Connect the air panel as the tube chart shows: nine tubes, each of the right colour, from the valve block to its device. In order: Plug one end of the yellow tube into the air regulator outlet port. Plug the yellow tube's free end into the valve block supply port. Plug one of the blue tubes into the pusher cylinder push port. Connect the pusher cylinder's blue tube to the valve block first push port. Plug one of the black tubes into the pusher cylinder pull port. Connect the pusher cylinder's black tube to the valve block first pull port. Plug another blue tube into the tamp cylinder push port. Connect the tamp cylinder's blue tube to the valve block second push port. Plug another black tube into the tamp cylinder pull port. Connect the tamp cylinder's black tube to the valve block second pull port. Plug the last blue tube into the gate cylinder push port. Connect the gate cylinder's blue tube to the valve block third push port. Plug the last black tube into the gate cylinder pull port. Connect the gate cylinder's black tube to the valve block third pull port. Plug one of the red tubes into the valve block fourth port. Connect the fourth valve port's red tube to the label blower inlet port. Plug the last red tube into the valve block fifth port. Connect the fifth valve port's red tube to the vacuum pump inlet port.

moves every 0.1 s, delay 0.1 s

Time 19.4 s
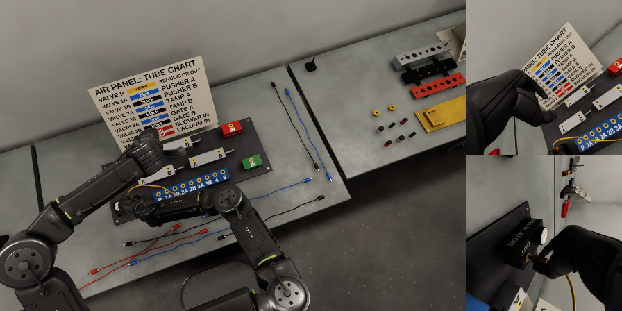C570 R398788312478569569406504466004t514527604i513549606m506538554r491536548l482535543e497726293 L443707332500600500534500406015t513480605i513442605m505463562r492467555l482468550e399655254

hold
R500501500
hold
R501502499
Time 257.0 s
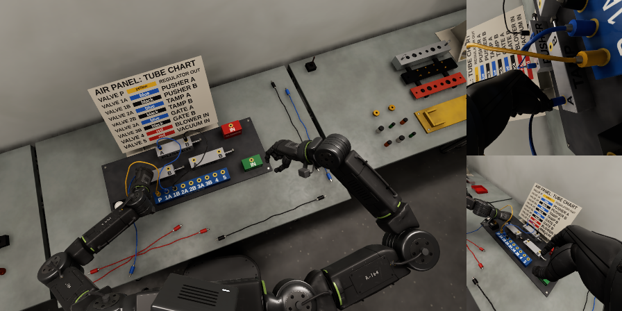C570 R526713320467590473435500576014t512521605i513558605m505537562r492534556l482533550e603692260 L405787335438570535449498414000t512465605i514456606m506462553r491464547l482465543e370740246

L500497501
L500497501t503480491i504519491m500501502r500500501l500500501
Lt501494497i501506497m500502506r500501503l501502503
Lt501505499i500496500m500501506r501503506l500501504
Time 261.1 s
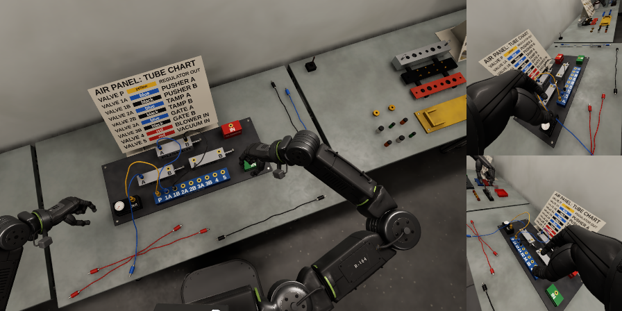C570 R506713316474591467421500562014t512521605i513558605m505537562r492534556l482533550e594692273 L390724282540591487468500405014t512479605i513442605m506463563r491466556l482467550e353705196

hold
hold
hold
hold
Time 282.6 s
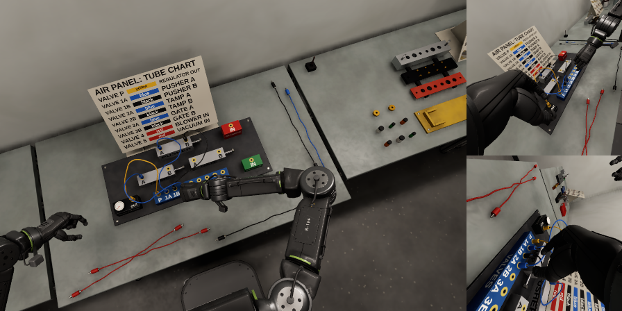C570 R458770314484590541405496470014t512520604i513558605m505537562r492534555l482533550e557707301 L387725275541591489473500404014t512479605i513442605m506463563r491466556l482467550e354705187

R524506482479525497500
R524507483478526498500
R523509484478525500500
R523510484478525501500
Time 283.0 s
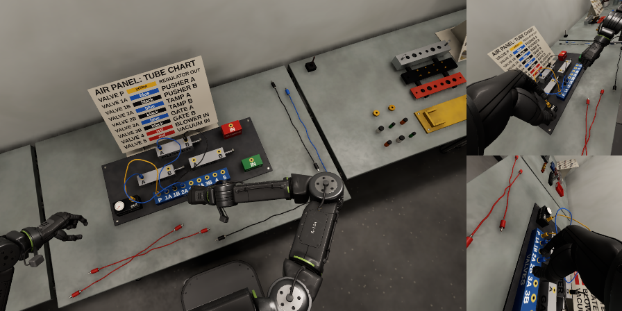C570 R467772307496598520400496501014t512520604i513558605m505537562r492534555l482533550e563710297 L387725275541591489473500404014t512479605i513442605m506463563r491466556l482467550e354705187

R524510484479525503500
R524511484479525505500e523506484
R524510484480525507500
R525511484480525508500
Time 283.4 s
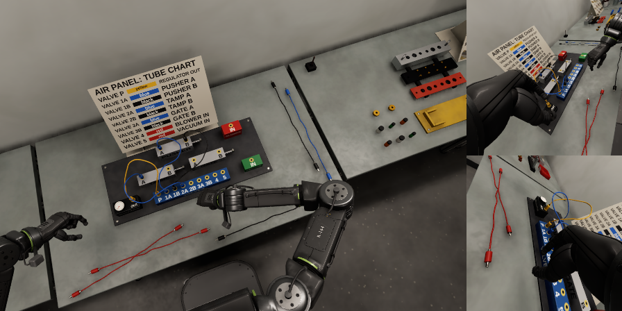C570 R474776301494600497405496531014t512520604i513558605m505537562r492534555l482533550e570713292 L387725275541591489473500404014t512479605i513442605m506463563r491466556l482467550e354705187

R525511483480525509500
R526512483481526510500
R526512482482526512500
R528513482483526514500
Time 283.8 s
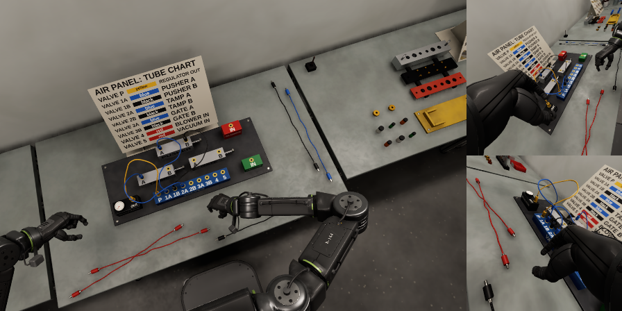C570 R483780294477594477421496561014t512520604i513558605m505537562r492534555l482533550e582715281 L387725275541591489473500404014t512479605i513442605m506463563r491466556l482467550e354706187

R528514481484525515500
R529515480486525516500
R528517478487525517500
R527519477489524518500e522510457
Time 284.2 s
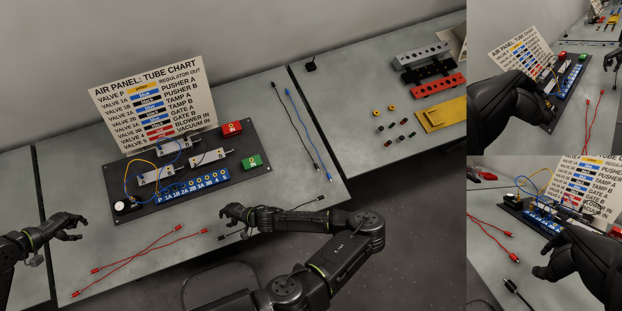C570 R491784288453584472443496582014t512520604i513558605m505537562r492534555l482533550e592717268 L387725275541591489473500404014t512479605i513442605m506463563r491466556l482467550e354706187

R521525477490521516500e516520455
R515529480493517514500e509529454
R509524486495511509500e504526463
R506514492498506504500
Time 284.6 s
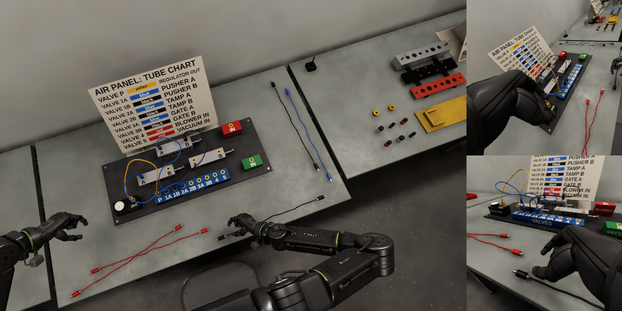C570 R496792282434571476462496593014t512520604i513558605m505537562r492534555l482533550e595724254 L387725275541591489473500404014t512479605i513442605m506463563r491466556l482467550e354706187

R503505497
R501501499500501500500
hold
R500500499
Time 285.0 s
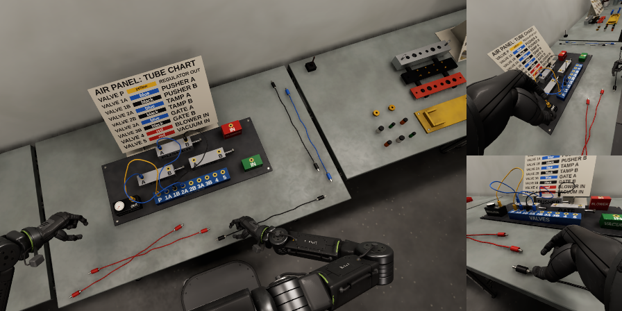C570 R497794281433571477464496593014t512520604i513558606m505537562r492534555l482533550e596725252 L387725276541591489473500404014t512479605i513442605m506463563r491466556l482467550e354706187

R495502497
R486507492
R478512489
R474517487
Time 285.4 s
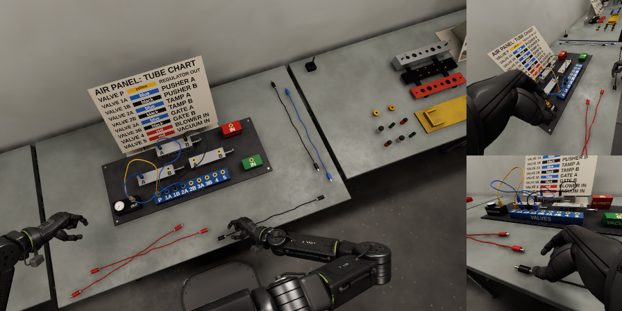C570 R493796280433571477465496593014t512520604i513558606m505537562r492534555l482533550e594729252 L387725275540591489473500404014t512479605i513442605m506463563r491466556l482467550e354706187

R477520489
R484522492
R491521495
R496518497
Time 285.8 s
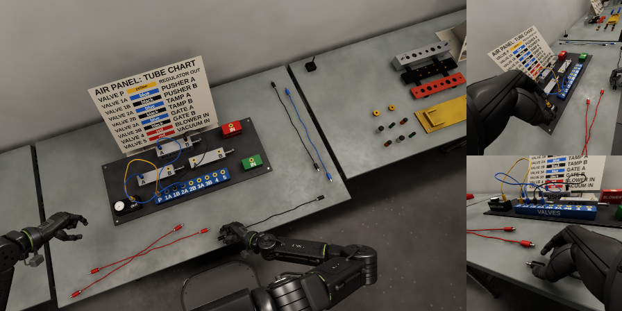C570 R486803277433571477464496593014t512520604i513558605m505537562r492534555l482533550e588738250 L387725275540591489473500404014t512479605i513442605m506463563r491466556l482467550e354706187

R499513498
R501508499
hold
hold
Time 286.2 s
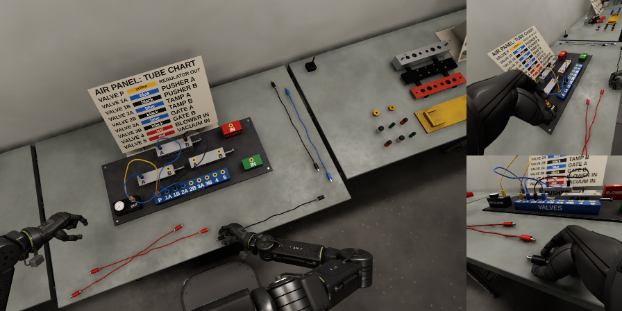C570 R486806277433570477464496593014t515521604i513558606m505537562r492534555l482533550e587740249 L387725275540591489473500404014t512479605i513442605m506463563r491466556l482467550e354706187

Rt498504500i500494500
hold
hold
Rt498504500i500492499
Rt498504500
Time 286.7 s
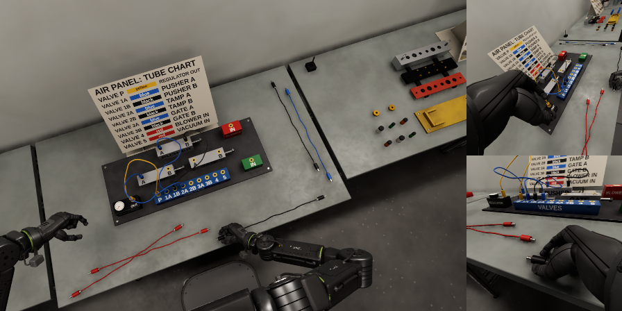C570 R486806277433571477464496593009t515524604i513555606m505537562r492534555l482533550e587740249 L387725275541591489473500404014t512479605i513442605m506463563r491466556l482467550e354706187

Ri501493499
Ri500497500
Rt498505498i501494498
Rt498510497i501489496m500500497r500500498l500500498
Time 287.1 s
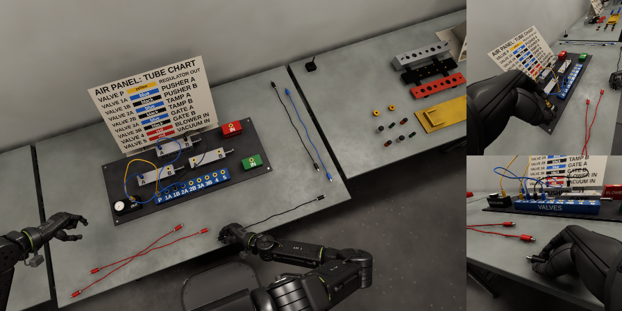C570 R486806277433570477464496593005t515526605i513550606m505537562r492534555l482533550e587740249 L387725275540591489473500404014t512479605i513442605m506463563r491466556l482467550e354706187

Rt499515495i502485494
Rr500500497
R501502499t499515495m500500497l501500498
Rr500500498
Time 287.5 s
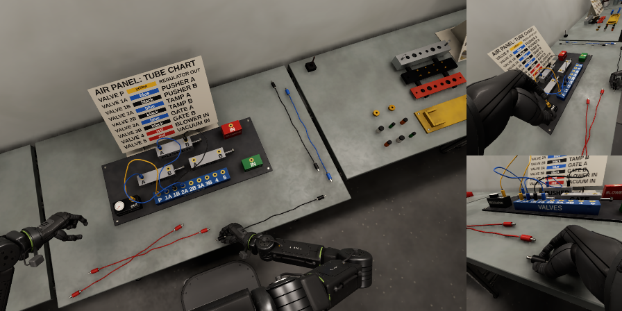C570 R486806277433571477464496593003t515527604i513549605m506537559r492533552l482533547e587741249 L387725275541591489473500404014t512479605i513442605m506463563r491466556l482467550e354706187

Rm500500497r500500498l501500498
hold
Rm500500497r500500498l500500498
hold
Rm500500498r500500498l500500498
R501501499m500500498r500501498l500501499
R500489499
R499475501500499499500
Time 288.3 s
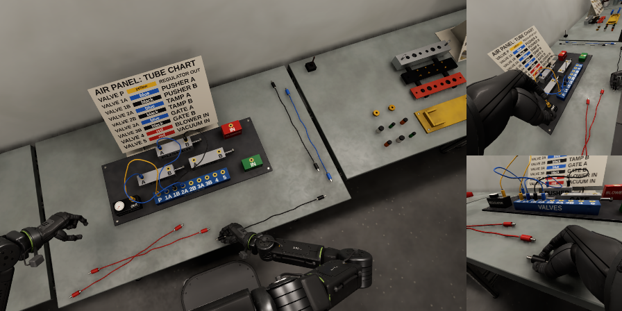C570 R486806277433571477464496593003t515527604i513549605m506537554r492534548l482534544e587740249 L387725275540591489473500404014t512479605i513442605m506463563r491466556l482467550e354706187

R493464504502494495500t500512496i502488495m500501499r500501499l500501499
R489462508504488490500t501513496i503486495
R487470510507482485500t501514495
R488478510509478483500r500501499
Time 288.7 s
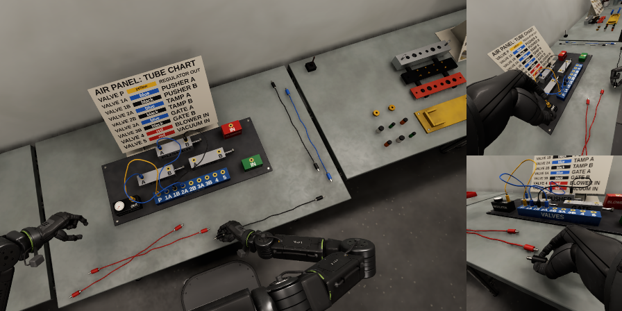C570 R484797278437574475460496591004t514527604i513549605m506538553r492535548l482535543e588734258 L387725275540591489473500404014t512479605i513442605m506463563r491466556l482467550e354706187

R488484508510475482500
R488487507511474482500
R488488507513474483500
R488489508515475483500e473483538
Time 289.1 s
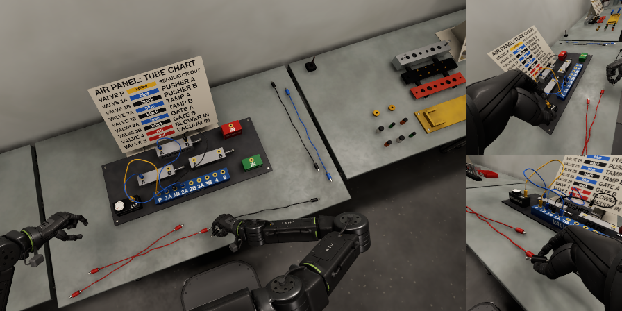C570 R480790282464589471434498575004t514527604i515549606m506538553r492536547l482535543e581725277 L387725275540591489473500404014t512479605i513442605m506463563r491466556l482467550e354706187

R487490508516475485500t502513496i500485494r499501500
R487491509517475486500
R488491509517475487500
R489491508518475489500t502509497i502490496
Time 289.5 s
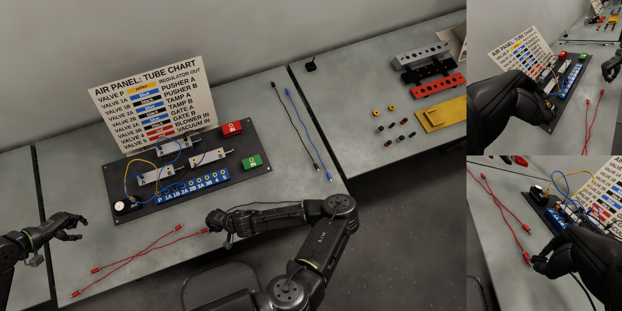C570 R476788285488597482415499553004t514527604i513549605m506538553r491536547l482535543e572721288 L387725275540591489473500404014t512479605i513442605m506463563r491466556l482467550e354706187

R489490509519475490500t501506498i501494498
R489490509521476492500m500500501r500500501
R489488513523477494500l500500501
R489487516525479496500m500499502r500499501
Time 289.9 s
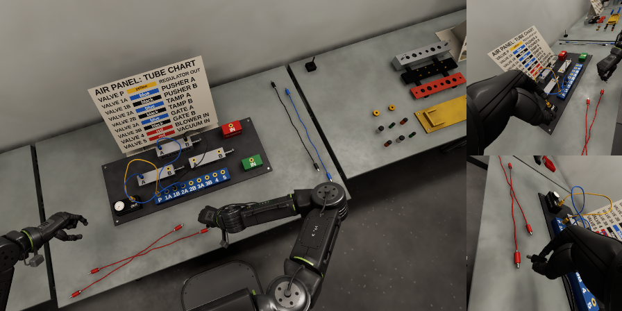C570 R473785289501600499405501530005t516526604i513549605m506538553r491536547l482535543e566718293 L387725275540591489473500404014t512479605i513442605m506463563r491466556l482467550e354706187

R490485520527481499500
R491485522528483501500e496493505
R493484524528484503500i501493498e500494502
R494484525528484505500i501494498e503494500
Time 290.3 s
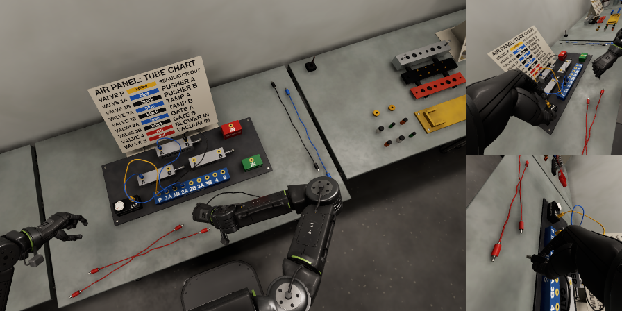C570 R469780297500594533400498504004t516526604i513549605m506537555r491535548l482535544e563715296 L387725275541591489473500404014t512479605i513442605m506463563r491466556l482467550e354706187

R494485526528485506500i501493498e507498497
R494485527527484507500e509500495
R493485530523482507500e509495497
R493485533518477505500t499509498i501491497m500501499
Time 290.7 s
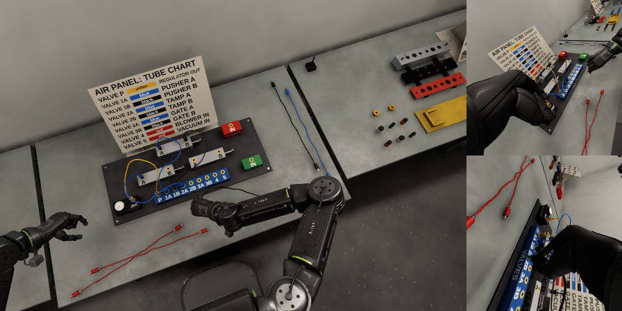C570 R467775306488581557401494487004t516526604i513550605m506537555r491535548l482535544e564714295 L387725275541591489473500404014t512479605i513442605m506463563r491466556l482467550e354706187

R491485537511473502500t500510497i502490496r500501499
R489485538506470499500t500512497i502488496l500500499
R487485540503468497500t500513496i502487495m500500499
R484485541503469496500t500515496i503486495
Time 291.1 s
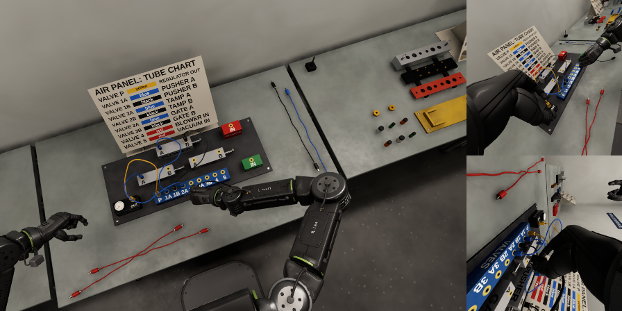C570 R462770319465571561411496454004t516527604i513549605m506538554r491536548l481535543e561701300 L387725275540591489473500404014t512479605i513442605m506463563r491466556l482467550e354706187

R475488542502475497500t500514495
R464494541502483497500
R457510533501491498500t499511496i500487495
R457527523t500513496i500485494
